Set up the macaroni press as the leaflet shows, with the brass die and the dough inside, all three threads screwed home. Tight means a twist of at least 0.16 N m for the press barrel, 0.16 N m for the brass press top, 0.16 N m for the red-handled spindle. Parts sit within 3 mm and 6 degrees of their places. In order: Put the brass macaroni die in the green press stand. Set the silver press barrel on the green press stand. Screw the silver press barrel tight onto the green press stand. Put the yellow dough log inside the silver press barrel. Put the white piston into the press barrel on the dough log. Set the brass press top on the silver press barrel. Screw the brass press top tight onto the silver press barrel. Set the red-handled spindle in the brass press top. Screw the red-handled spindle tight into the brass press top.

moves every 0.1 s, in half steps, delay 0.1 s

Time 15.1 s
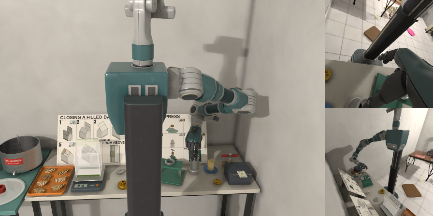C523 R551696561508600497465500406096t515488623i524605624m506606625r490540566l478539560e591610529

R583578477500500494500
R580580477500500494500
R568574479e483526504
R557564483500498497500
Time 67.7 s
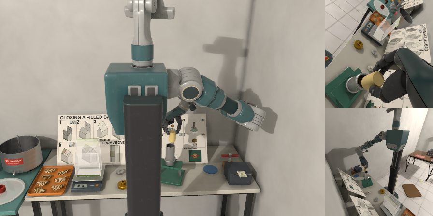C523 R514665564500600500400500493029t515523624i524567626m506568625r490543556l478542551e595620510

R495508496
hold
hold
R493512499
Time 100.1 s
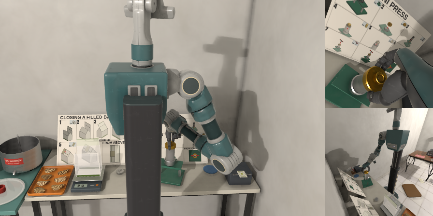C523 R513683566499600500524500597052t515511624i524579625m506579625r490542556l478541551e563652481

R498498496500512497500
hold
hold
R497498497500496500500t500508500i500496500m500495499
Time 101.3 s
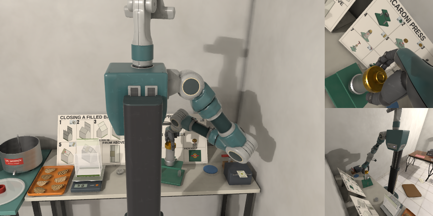C523 R513683565501600500465500594062t516507625i524584625m506584626r490542557l478542552e584638488

R497498500499404502500l501499502
R497498500497410503500r500500503l501498503
R498498499497412503500t500501500r500500502l501499503
R498498499499410502500r500500502
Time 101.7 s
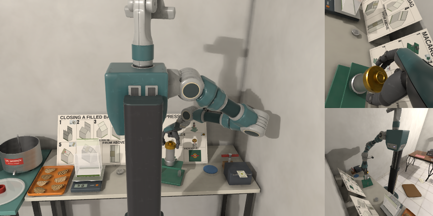C523 R513683565501600500411501546066t515506625i524586625m506587626r490540563l478540556e596620504

R497498497499402502500r500500502l500500502
R495498496497390503500
R495498496496384502500
R495498496497384500500
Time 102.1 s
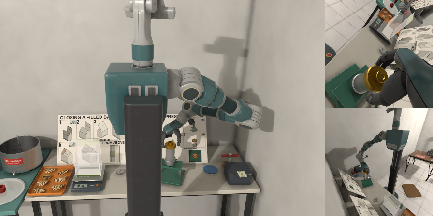C523 R513683564501600501403501476065t515507625i524586625m506587626r490540566l478539559e592621516

R495498496497384500500
R497498495498386499500
R498498496498406499500
R498500499498430499500
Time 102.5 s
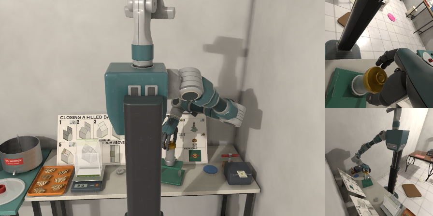C523 R513683564499600501453501412065t515507625i524586625m506587626r490540566l478539559e579625532

R498500499498460499500
R497498497500486497500
hold
hold
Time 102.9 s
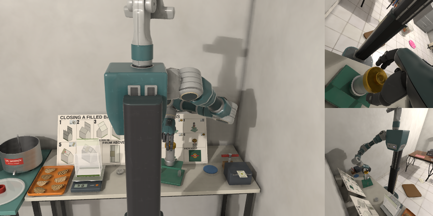C523 R513683564500600500485500401065t515507625i524586625m506587626r490540566l478539559e574625537

R498500499500504500500t500501500i500498500m500498500
R498500499500510500500t500507500i500492500m500492500
R498500499500526500500t500511500i500488500m500488500
R497498497500544500500t500511500i500488500m500487500
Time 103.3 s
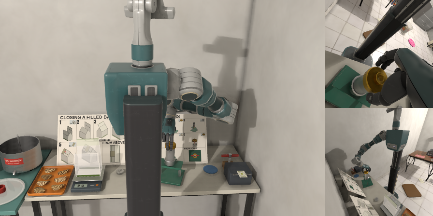C523 R513683564500600500481500402060t515509625i524583625m506584626r490540566l478539559e574625537

R497500497500574500500t501499500i499499500m500494500
R498500499501600498500t501505499i499499499m500499498
R500500500501612498500t501512499i499496499m500497498r500500497l501501498
R502500501503614500500t502517498i499494499m500495498
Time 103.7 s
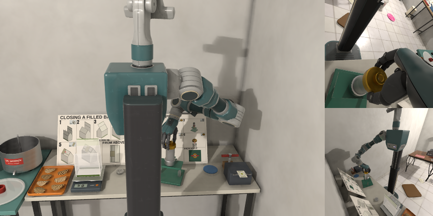C523 R512683564500600500436500423054t514509625i524579625m506578626r490540566l478539559e581625528

R502498501503616500500t502515499i499493500m500493499r500500497l501501497
R500498500503616500500t502515498i499491499m500491498r500500497
R500500500503608500500t502514499i499490499l500500498
R497498500503602500500m499490498r500500497l500500498e515510424
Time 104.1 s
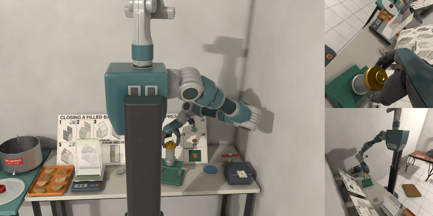C523 R513683565500600499400500498052t514513624i524580626m507580626r490540562l479540556e593621512

R500498500504598498500e491542416
R500500500503598497500r500501497l500501498
R498500499503600497500e450574420
R498500499503606497500m500492498r500501498l500501498
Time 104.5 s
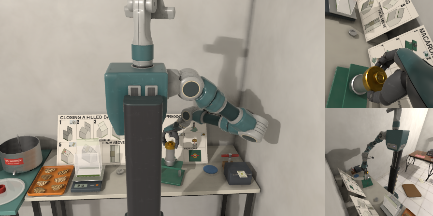C523 R512683565500600499424500565052t515512625i524579625m506579625r490541559l478540554e593627496

R500500497503612497500
R500500497503616497500r500501498l500501498
R500500497501608496500
R498498496501586496500
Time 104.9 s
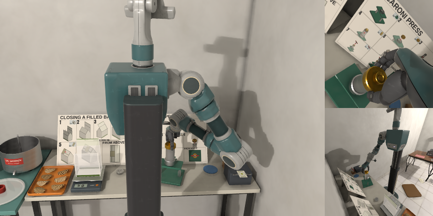C523 R513683566499600500495500600052t515511625i524579625m506578625r490542557l478542551e571648480

R498498496500558497500
R498498496500528497500
hold
hold
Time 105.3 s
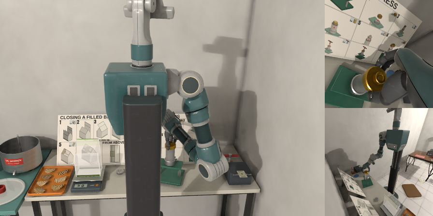C523 R513683566499600500539500592052t515511625i524579625m506578625r490542556l478542551e552657477

R497498497500496500500t500513499i499492500m500493499r500501500
R497498497500490500500t500505500i500497500m500497500
R498498499500474500500t500499500i500500499m500501500r500499500
R498500499498456499500i500501500r500499500
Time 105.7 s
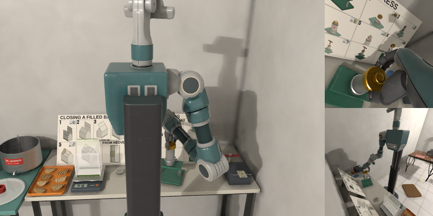C523 R513683566500600500537500593053t516511625i524579626m506579626r490543556l478542551e553657477

R498500499498426499500t500499500i500502500m500502500e609450517
R496500499499400502500t499498500i500502500m500502500
R496498499499386502500t499495500i500504500m500505500
R496498499499386504500i500505500m500506500r500498503l500499501
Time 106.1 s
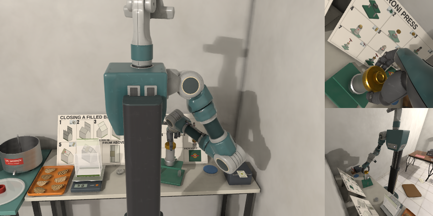C523 R513683565501600500497500600057t516509625i524582626m506581626r490542556l478542551e573647481

R497498500499394504500t500499500r500499506l501498505
R499498502497402503500r500499505l501497505
R498498499499404502500l501499505
R498498499499404502500r500500502l500499504e509468563
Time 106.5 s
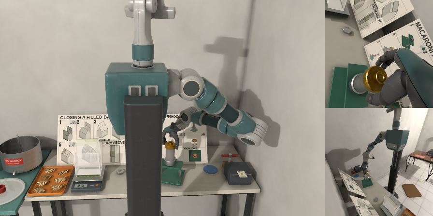C523 R513684565501600500420501560065t515506625i524587625m506587626r490540561l479540555e593626498

R497498497497402503500r500500502l500500503
R495498496497394503500r500500502
R495498496497388503500r500500502l500500501
R495498496497384503500r500500502
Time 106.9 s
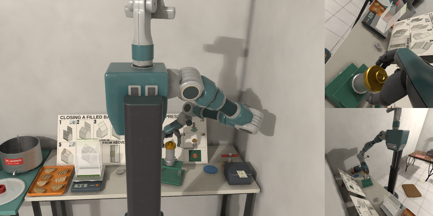C523 R513684565501600500400501491065t515507625i524587625m506587626r490540564l478539559e592623512

R495498496497384500500
R497498495497384500500
R498498496497390500500
R498498496498412499500
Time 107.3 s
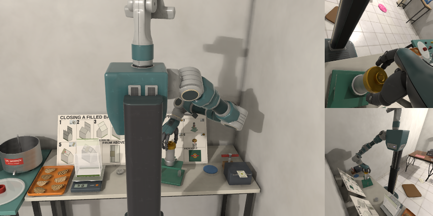C523 R513684564500600501441500420065t515507625i524587625m506587626r490540565l478539559e580627528

R498498499498438499500e471490543
R500498497498468499500
R498498499
hold
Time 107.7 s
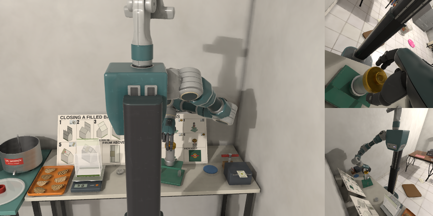C523 R513683564499600500484500401065t515507625i524587625m506587626r490540565l478539559e573626537

hold
R497500497501504498500t500502500i499496500m500496500
R497500497501510498500t500508500i499491500m500490500
R498500499501526498500t500511500i500488500m500488500
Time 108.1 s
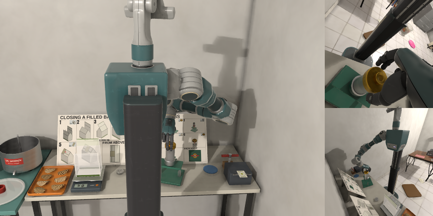C523 R513683564500600500484500401064t515507625i524586625m506586626r490540565l478539559e573626537

R498500499501544498500t500499500i500488500m500487500
R498500499501574498500t501501500i500499500m500499499
R500500500503600500500t502508499i499498499m500498498r500500499l501500499
R500500503503612500500t502516499i499497499m500497498r500500497l501500497
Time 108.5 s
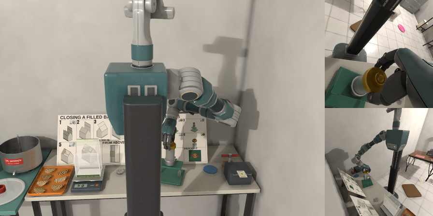C523 R512683564501600500452500412054t514508625i524577626m506577626r490540565l478539559e578626532

R500500500503616500500t502515498i499494499m500493498
R500500500503616500500t502515498i499491499m500490498r500500497l501500497
R500498500503614500500t502514499r500500497
R500498500503606500500l501501498
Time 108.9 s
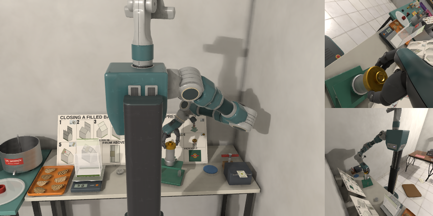C523 R512684565501600499403501477052t514512624i524580625m506579625r490540562l479539556e590624515

R500498500506598500500r500500497l500500498e520498430
R500498500504594498500
R498500499503594500500r500501497l500500498e485540429
R498500499503598500500
